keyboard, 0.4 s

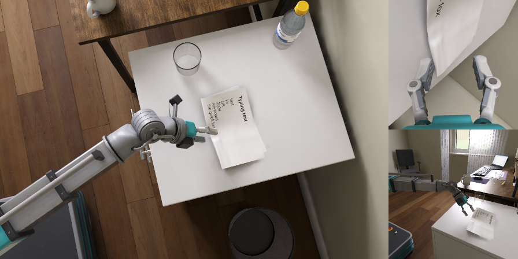R 38 985 131, 78 63 -4, 61 -73 31, 43. Camera 1744, 0 99 15, 100 0 0

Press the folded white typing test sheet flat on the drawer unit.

> d3 f9 w32 i8 q7 j4 x43
